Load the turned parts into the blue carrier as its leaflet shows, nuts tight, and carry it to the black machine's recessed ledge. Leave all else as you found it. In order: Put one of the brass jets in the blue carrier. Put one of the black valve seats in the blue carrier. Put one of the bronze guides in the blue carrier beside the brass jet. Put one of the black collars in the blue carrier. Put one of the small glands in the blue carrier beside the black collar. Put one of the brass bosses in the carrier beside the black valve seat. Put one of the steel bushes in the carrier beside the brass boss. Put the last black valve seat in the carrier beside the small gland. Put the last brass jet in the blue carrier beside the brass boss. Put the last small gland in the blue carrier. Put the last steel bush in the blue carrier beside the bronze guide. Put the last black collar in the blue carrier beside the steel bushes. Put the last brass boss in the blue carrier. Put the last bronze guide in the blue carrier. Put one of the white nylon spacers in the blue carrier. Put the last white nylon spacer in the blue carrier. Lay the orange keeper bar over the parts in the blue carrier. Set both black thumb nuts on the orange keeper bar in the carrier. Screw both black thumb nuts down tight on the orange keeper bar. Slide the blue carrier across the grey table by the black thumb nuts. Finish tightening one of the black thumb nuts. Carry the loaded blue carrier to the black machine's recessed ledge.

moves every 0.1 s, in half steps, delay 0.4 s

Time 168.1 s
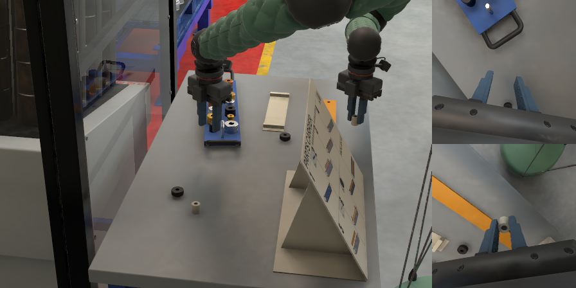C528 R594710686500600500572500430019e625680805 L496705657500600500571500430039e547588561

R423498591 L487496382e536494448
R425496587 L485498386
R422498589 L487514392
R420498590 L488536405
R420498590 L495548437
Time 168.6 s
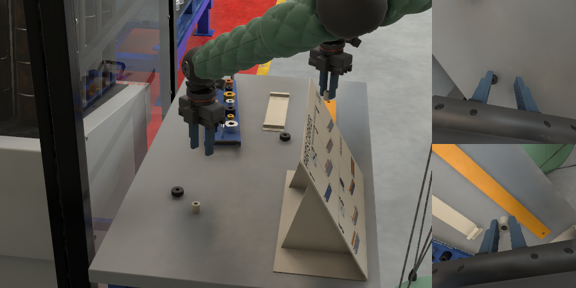C528 R575703705501600500571500430019e618663821 L491705626500600500571500430039e559586542

R421498592 L496544469
R421498592 L500530493
R423498591
R424496588
R427498586
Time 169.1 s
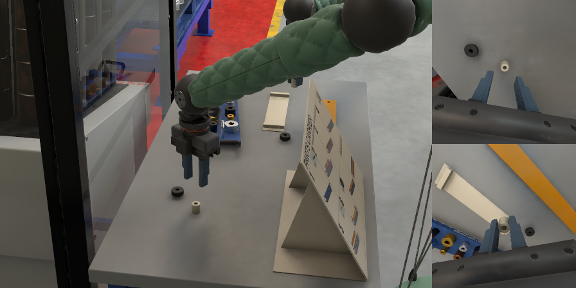C528 R555703727500600500572500430019e621652834 L489713604500600500571500430039e567588532

R423498586
R422496589e488488500
R422498589
R425498587
R424500588
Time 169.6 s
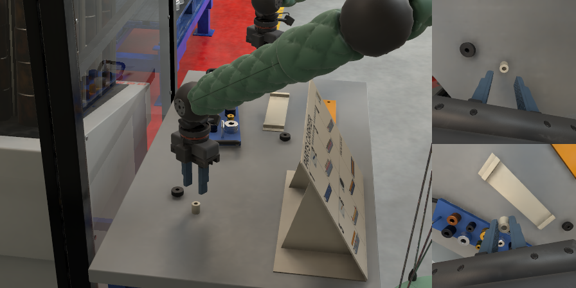C528 R534703750501600500572499430019e622644841 L488716603500600500571500430039e567590532

R425504587
R437514572
R456522553
R475528531
R491526515
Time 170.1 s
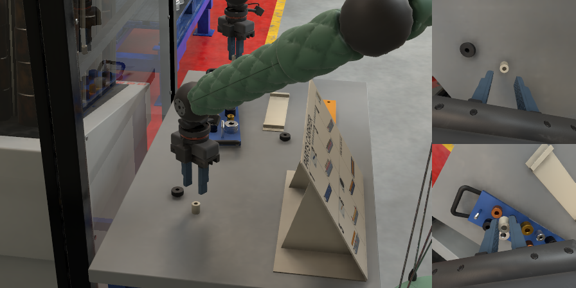C528 R514703772501600500571499430019e620640843 L488716603500600500571500430039e567590532

R498520504
hold
hold
hold
hold
